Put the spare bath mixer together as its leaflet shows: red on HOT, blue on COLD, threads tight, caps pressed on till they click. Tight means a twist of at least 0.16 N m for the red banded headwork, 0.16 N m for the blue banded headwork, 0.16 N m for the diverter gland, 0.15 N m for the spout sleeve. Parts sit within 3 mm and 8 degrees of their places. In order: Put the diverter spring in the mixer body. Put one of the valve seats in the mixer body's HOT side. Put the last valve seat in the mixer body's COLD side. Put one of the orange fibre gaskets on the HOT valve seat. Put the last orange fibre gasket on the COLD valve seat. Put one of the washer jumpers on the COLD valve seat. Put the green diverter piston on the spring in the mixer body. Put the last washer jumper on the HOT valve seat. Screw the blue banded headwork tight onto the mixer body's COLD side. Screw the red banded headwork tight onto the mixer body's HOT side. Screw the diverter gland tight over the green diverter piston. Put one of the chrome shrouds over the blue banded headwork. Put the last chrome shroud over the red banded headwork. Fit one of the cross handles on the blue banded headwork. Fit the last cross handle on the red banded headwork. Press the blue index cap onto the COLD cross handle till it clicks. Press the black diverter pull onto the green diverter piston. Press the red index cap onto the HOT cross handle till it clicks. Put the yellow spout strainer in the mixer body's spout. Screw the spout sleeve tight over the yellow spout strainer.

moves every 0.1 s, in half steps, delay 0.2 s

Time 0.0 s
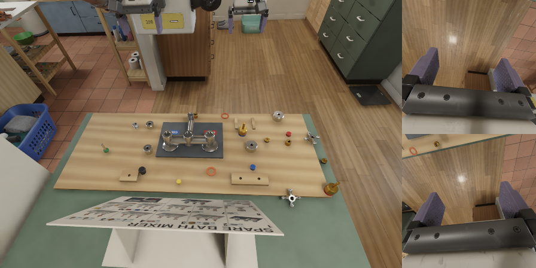C551 R450569412499600500400499506094e377540443 L533580426499600498400499507094e578528495

hold
R488504504
R469510511
R444518517
R423522523
R413524526
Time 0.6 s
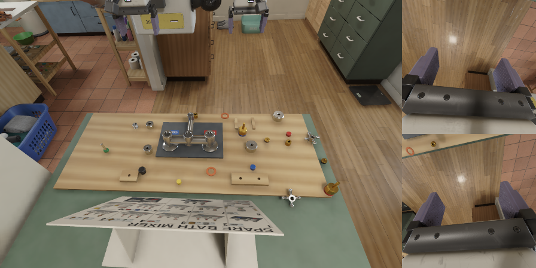C551 R446570413499600500400499506094e373541443 L534580426499600498400499507094e578528495

R413526526
R414526524e415516529
R414524524e417514534
R413522526
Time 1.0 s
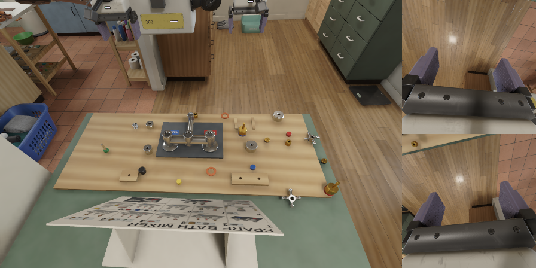C551 R428576419500600500400500506094e355545447 L533580426499600498400499507094e578529495

R414524524
R414524524
R416524525
R414526524e430522553
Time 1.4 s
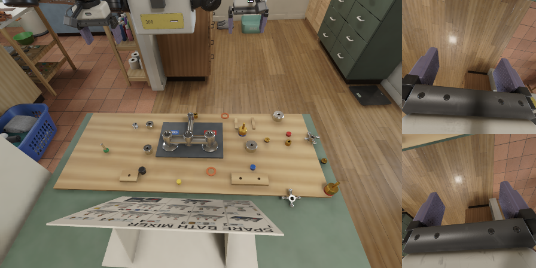C551 R409581424500600500400500506094e337549455 L533580426499600498400499507094e578529495

R412528526
R424524521
R444518515
R468510508
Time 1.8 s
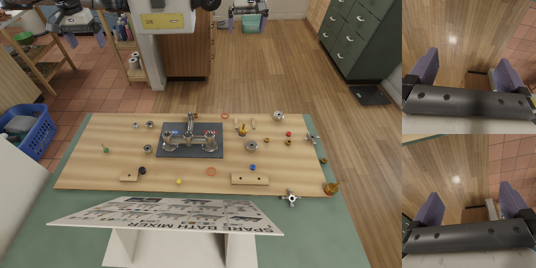C551 R390587430500600500400500506094e321555466 L533580426499600498400499507094e578529495

hold
hold
hold
R500500500
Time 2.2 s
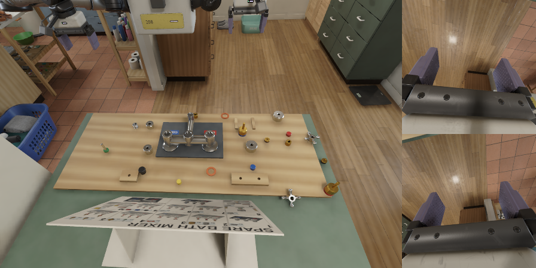C551 R384589431500600500400500506094e315558472 L533580426499600498400499507094e578528495

hold
L502500501
L504498501500498500500
L508498502
L514496502498496499500
L518496504498494499500e505500516
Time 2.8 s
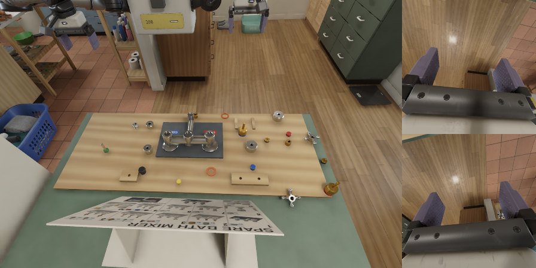C551 R384589431499600500400499506094e315558472 L534580426499600498400499506094e579529495

L521496507498494499500e505498518
L525494508498494499500e508500521
L529494509498492499500e509502524
L532492511498490499500e510504528
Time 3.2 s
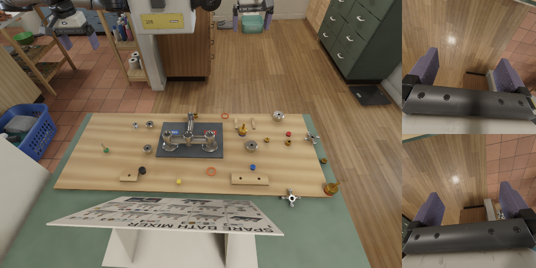C551 R384588431499600500400499506094e315558472 L538579427500600497400500502094e580529498

L535492514497488501500e511506531
L537494514497488501500e512508533
L539496515497488501500e512510533
L541496518497488501500e514514534
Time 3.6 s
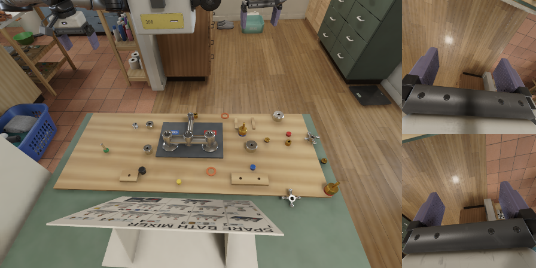C551 R384588431499600500400499506094e315558472 L546577430499600495400499494094e582530504

L542496520497486501500e515516537
L544500521497486501500e515518537
L543502523499486504500e515522537
L541504522498486506500e515526537
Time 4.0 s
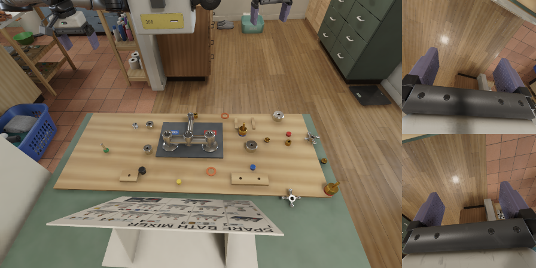C551 R384588431499600500400499506094e315558472 L555577434499600492401498484094e585533512

L541508524498486506500e515528537
L539510523498488506500
L537514523498488506500
L535518522500488506500e516538528
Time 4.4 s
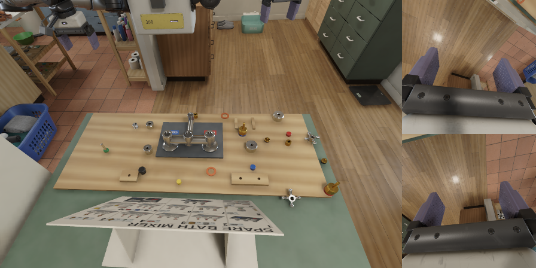C551 R384588431499600500400499506094e315558472 L564578439495599491404493474094e589539520

L531520521499488508500e515542526
L528522518499490508500e514544521
L522524516501492509500e513544517
L519526513501494509500e515546511
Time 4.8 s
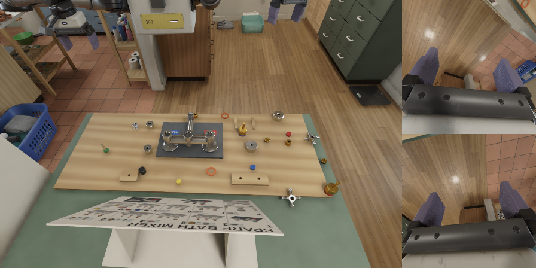C551 R384589431499600500400499506094e315558472 L571582444490599489407487466094e592547527

L514528509501494509500e514548509
L509528505501496509500e511548504
L506530502501496509500e511548499
L503528499502498507500e510546495
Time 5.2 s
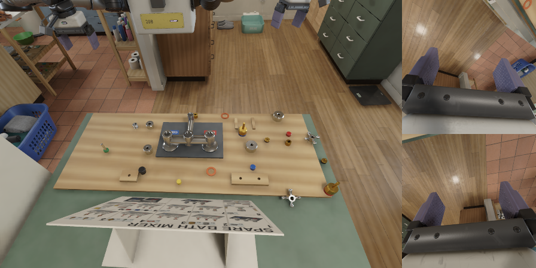C551 R384589431499600500400499506094e315558472 L575588446484598489410481462094e595557530

L497526495502500507500e508542488
L494526494502502507500e507542485
L490522491503502505500e506538483
L487520487503502503500e504534474
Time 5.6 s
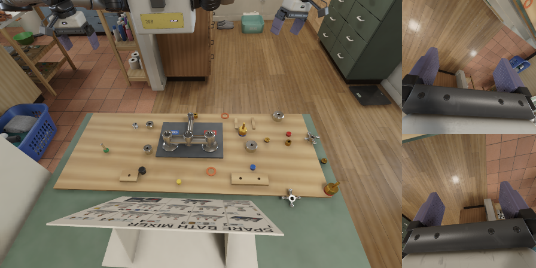C551 R384589431499600500400499506094e315558471 L575594446478597490411476461094e597567529

L486518485503504503500e504532474
L485514482501506503500e503526472
L483512482502506501500e504520470
L483508482503506499500e502516469
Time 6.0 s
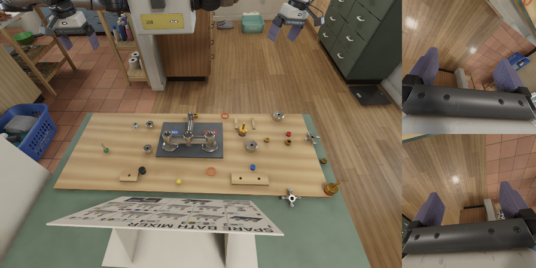C551 R384589431499600500400499506094e315558472 L572598443475596492411474462094e598575525

L483504482503506499500e502512469
L482504484503506497500e499508470
L483500482501506496500e499502472
L485496482500504494500e499500472
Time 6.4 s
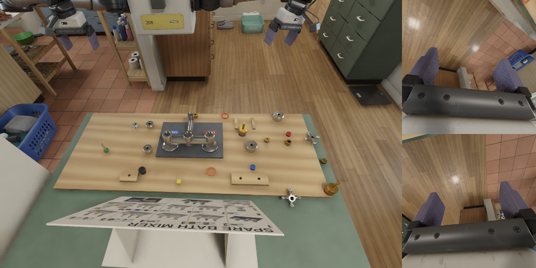C551 R384589431499600500400499506094e315559471 L569600439475597495409475466094e599578518

L487494483500504494500e497498472
L486492485502506494500e497496472
L488490486502504492500e496490473
L492490487501504492500e497494476
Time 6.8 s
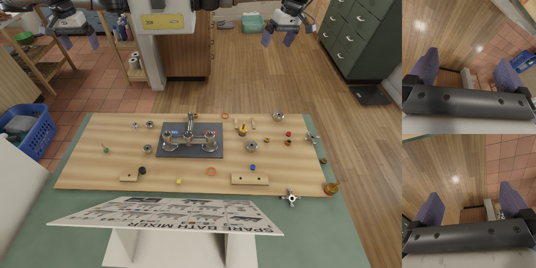C551 R384588431499600500400499506094e315559471 L565599435479598497407479469094e598579512

L493490489501504492500
L494488492501502492500
L495486490499502491500
Re502500501 L497486491499502491500e496468492
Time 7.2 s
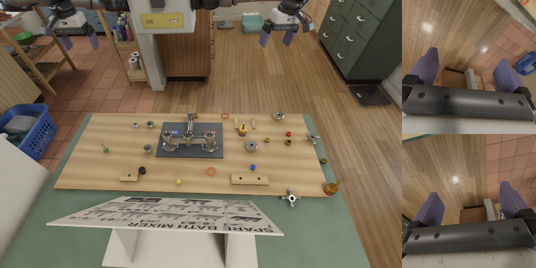C551 R384589431499600500400499506094e315558471 L563597433485599498405485472094e597578506

L498486493501500492500e495462496
L501484496501500490500e497462497
L503482497502500488500e496466494
L504478495499500489500e496468494
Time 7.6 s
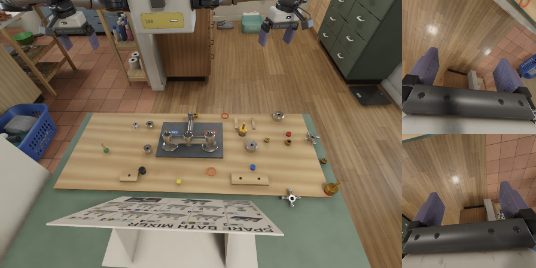C551 R384589431499600500400499506094e315558471 L562595431490599498404489473094e597575503

L503482497499498489500e497476497
L503488499e497484497
L503494499501500496500
L503492499499500496500
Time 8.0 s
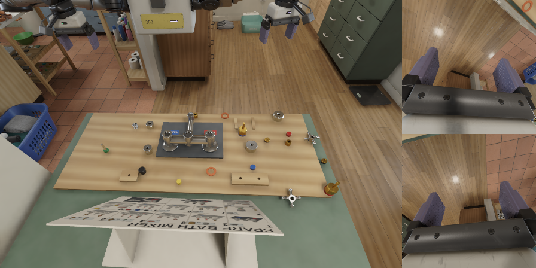C551 R384588431499600500400499506094e315558471 L563591430497600498404496473094e596570502

L501492498499500496500
hold
L500498500
hold
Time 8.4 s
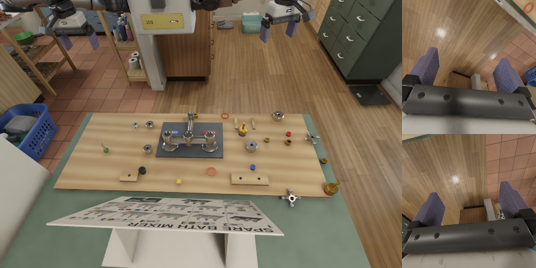C551 R384588431499600500400499506094e315559471 L563589430500600498404499473094e596568501

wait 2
B504500500
B514500500
B527500501
B540500501
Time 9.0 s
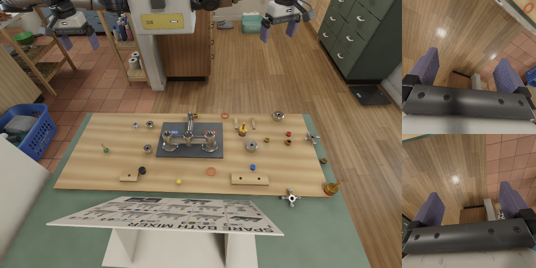C551 R384589431499600500400499506094e315559471 L563589429500600498404499473094e596568501

B551500501
B558499501
B561499501
B561500501
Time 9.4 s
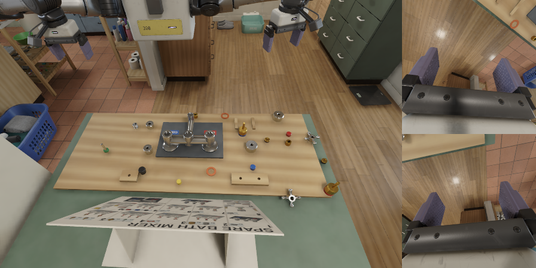C551 R384589412499600500400499505094e315559455 L563589411500600498404499472094e595568486

B559500501
B554499501
B545499501
B533500501
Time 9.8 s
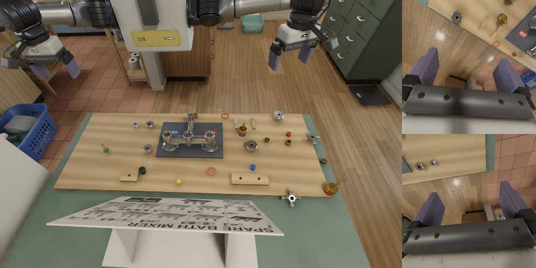C551 R383588385499600500400499505094e314559428 L562589385500600498404499472094e594568460

B520500500
B508500500
hold
hold
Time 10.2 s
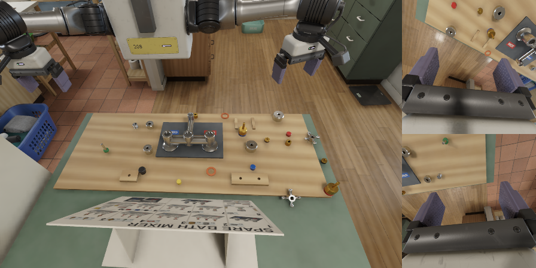C551 R382588372499600500400499505094e313559412 L561589372500600498404499472094e593568444

hold
L501498498
hold
hold
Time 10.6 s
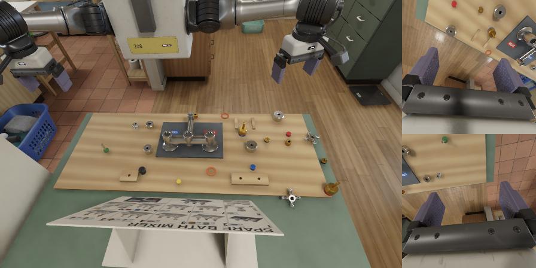C551 R382589373499600500400499505094e313559412 L561589373500600498404499472094e593568444

hold
E503509
E509528
E515547
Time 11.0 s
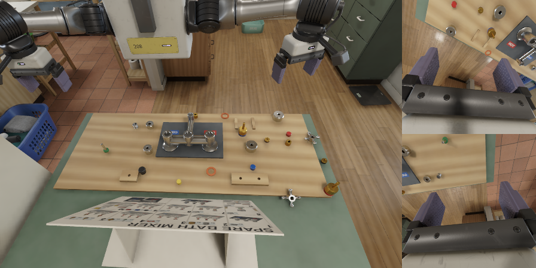C551 R382589373499600500400499505094e313559412 L561589373500600498404499472094e593568444

E517551
E512537
hold
hold
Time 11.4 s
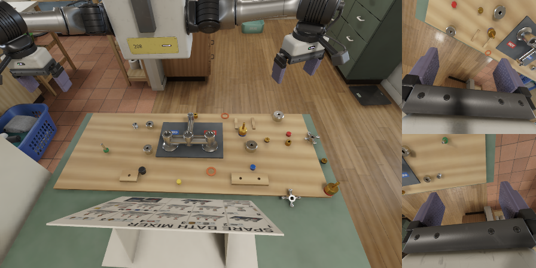C551 R382589373499600500400499505094e313559412 L561589373500600498404499472094e593568444

hold
hold
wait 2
R514516508500500500460 L505518493500500500460
R531532515500500500460 L510540487500500500460
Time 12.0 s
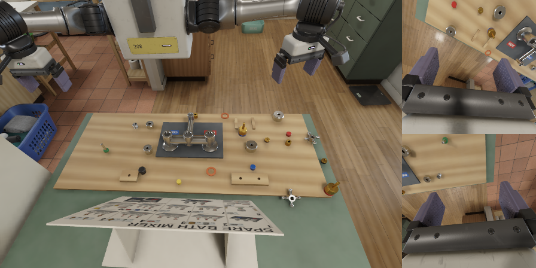C551 R382589373499600500400499505094e313559412 L561589373500600498404499472094e593568444

R547550522500500500460 L517562481500500500460
R559562525500500500460 L521574476500500500460
R561568525500500500461 L522580474500500500460
R561568525e533516462 L522580474
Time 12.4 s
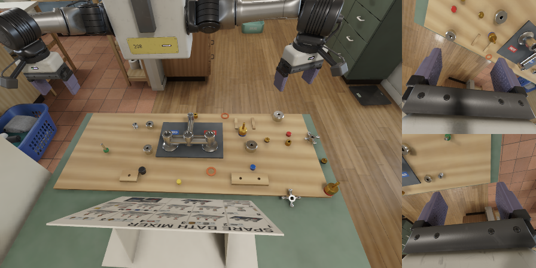C551 R388595375499600500400499505079e315560409 L563597370500600498404499472080e593570444

R561568525e537516459 L521580476
R560566527 L520580478
R563566526 L522580479e499516487
R563566526 L522578479
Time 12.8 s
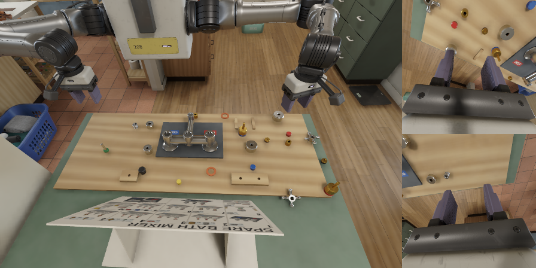C551 R401610381499600500400499505043e322564400 L568614365499600499404499472044e593573443

R560564527501502498500 L517562481
R558562527 L511542485498502499500
R547550522500500500500 L505522493
R532534516
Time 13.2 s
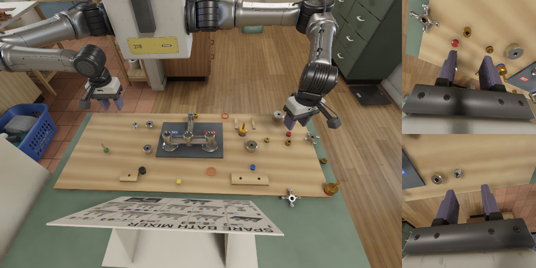C551 R415624387499600500400499506040e333571390 L572630360499600498404499472040e592575439

R514516508
R504504502
hold
R500500500
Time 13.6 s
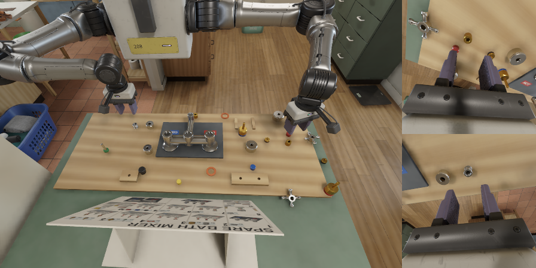C551 R422632390499600500400499506040e341576385 L573633359500600498404499473040e592576439

R500502500 L500502500
R498514499e500502500 L500514500
R499530497e501510498 L501528498
R499546497 L503544499e499510493
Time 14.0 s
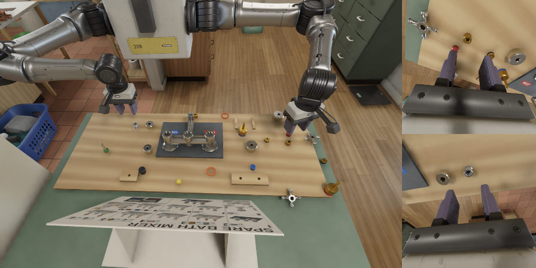C551 R422633390499600500400499506040e341576385 L573634359500600498404499473040e592576439

R502556496 L503554499
R501562498 L503560503
R502558496 L501554503
R502548496 L499544502
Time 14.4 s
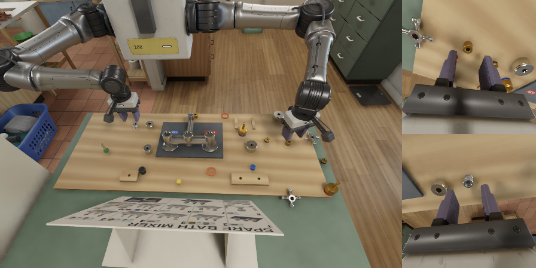C551 R422643389499600500400499506040e342582385 L573644359500600498404499473040e592578437

R503530499 L500530500
R501516498 L500516500
hold
R500500500
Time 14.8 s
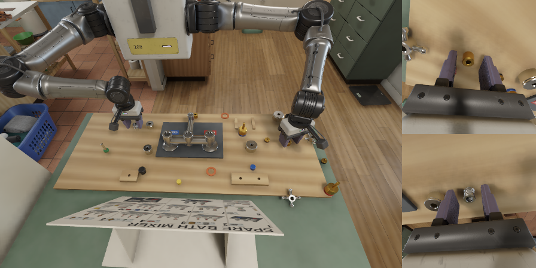C551 R423652389499600500400499506040e343588385 L573652359500600498404499473040e591579435

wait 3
R500500500500500500495 L501502498500500500495
R499498502 L501504498
hold
hold
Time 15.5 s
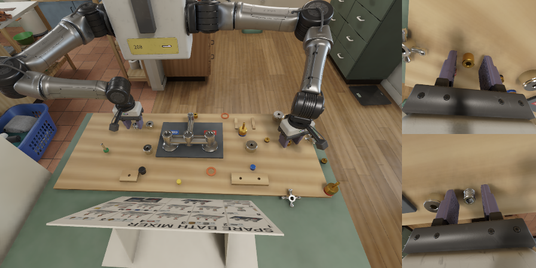C551 R422652389499600500400499506040e343589385 L573653359500600498404499473040e591579435

L502500501
R500500500500500500495 L502500501500500500495
hold
R498500499500500500495 L500500500500500500495
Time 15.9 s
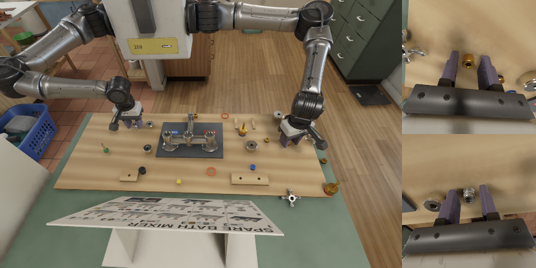C551 R422652389499600500400499506031e343589385 L573653359500600498404499473031e591579435

hold
R500500500500500500495 L500500500500500500495
hold
R500500500500500500495 L500500500500500500495
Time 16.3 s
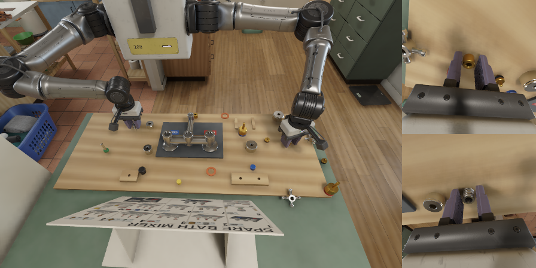C551 R422652389499600500400499506021e342589385 L573653359500600498404499473021e591579435

hold
L498500499500500500495
L500498500
R500490500500500500495 L500490500
R503478499 L500478500
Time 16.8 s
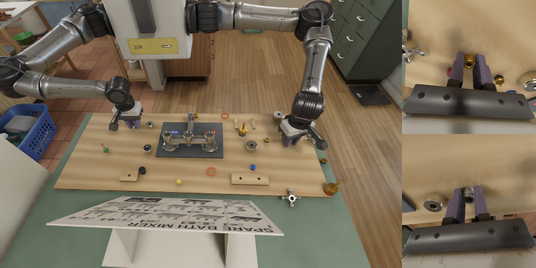C551 R422652389499600500400499506018e342589385 L573653359500600498404499473019e591579435

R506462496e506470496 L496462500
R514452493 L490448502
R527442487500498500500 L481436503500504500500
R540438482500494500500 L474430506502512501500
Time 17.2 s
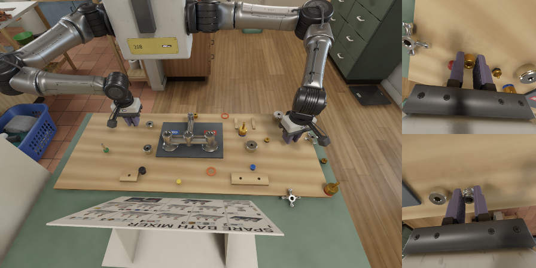C551 R423646389499600500400499506018e343585384 L573647359500600498404499473019e592579436

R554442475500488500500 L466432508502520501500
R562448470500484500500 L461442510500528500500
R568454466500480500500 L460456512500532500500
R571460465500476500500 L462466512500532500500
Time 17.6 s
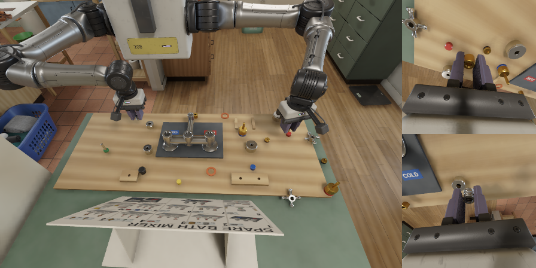C551 R433634384499600500400499499018e350578381 L566632361499600498401499484019e592577438

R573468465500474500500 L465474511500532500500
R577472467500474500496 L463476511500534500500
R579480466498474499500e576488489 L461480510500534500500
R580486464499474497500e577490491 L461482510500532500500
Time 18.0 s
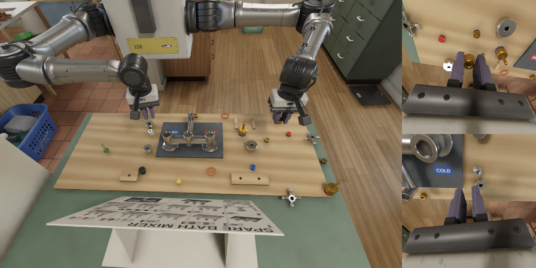C551 R448625377499600501402499481013e365573377 L558625363499600498400500508019e592575438

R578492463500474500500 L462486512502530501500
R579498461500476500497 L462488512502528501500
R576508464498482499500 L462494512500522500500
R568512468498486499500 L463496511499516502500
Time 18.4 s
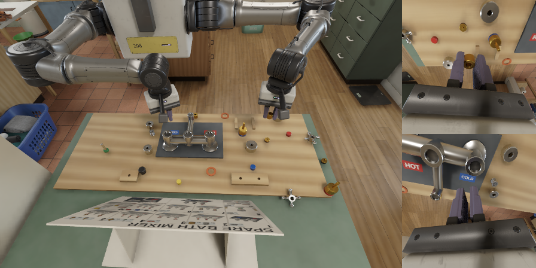C551 R465622369498600501407499463004e382571375 L549622365499600499405500532019e592573437

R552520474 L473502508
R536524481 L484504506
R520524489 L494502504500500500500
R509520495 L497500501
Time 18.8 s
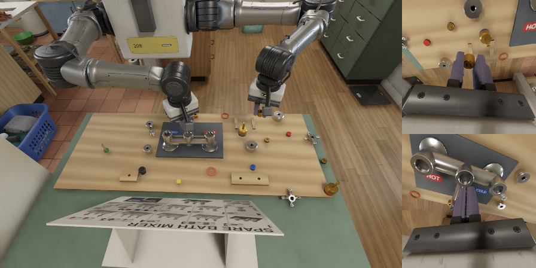C551 R478625362499600500411499455000e398574375 L542621367498600499409499541019e591573435

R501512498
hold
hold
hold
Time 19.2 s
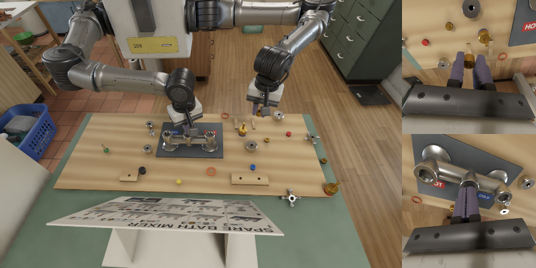C551 R480629361499600500411499455000e401577376 L541621368498600499409499541019e591573434

R494494504500500500536
R486486507
R471482512500502500500
R456484518500504500500
R440486525500506500500
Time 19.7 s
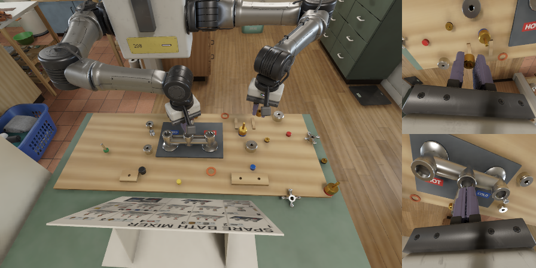C551 R478627363499600500411499455002e399576376 L542621368498600499409499541019e591573434

R429490531500508500500
R423502535500510500500
R423514535502510501500
R424528536502510501500
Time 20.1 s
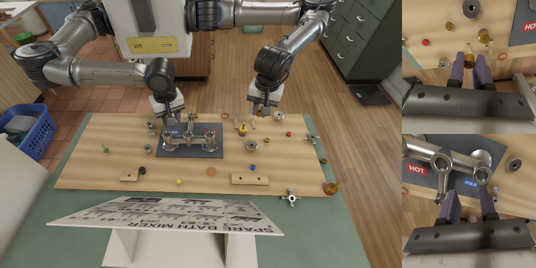C551 R464624368499600499408499460036e386573375 L542621368498600498409499541019e591573434

R429542535502510501500
R438558530
R449568524500504500500
R463570517
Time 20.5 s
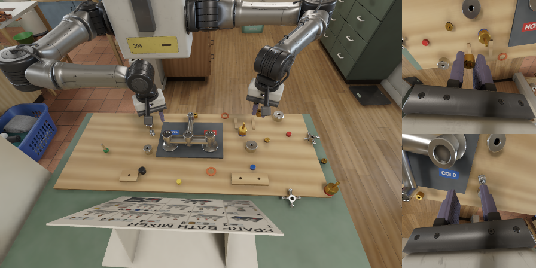C551 R448632376499600500406499467036e369576376 L541621368498600498409499541019e591573434

R476568512
R486560507
R494548504
R498532499
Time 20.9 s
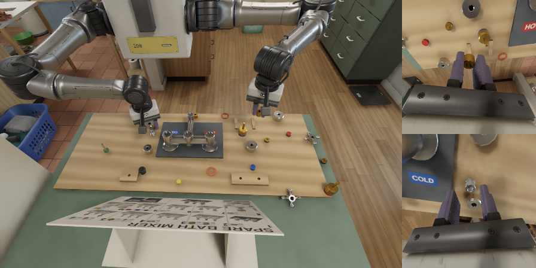C551 R441647379499600500405499468036e362584377 L541621368498600499409499541019e591573434

R500520500
R500510500
hold
hold
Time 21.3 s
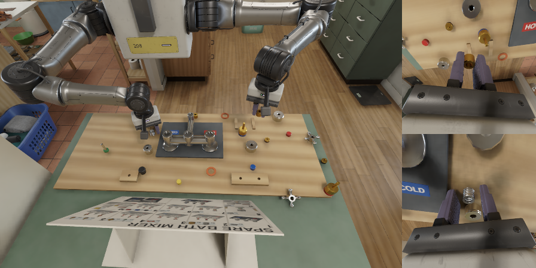C551 R441653380499600500405499468036e361589378 L542621368498600499409499541019e591573434

hold
R502500496500500500495
R502502494
hold
hold
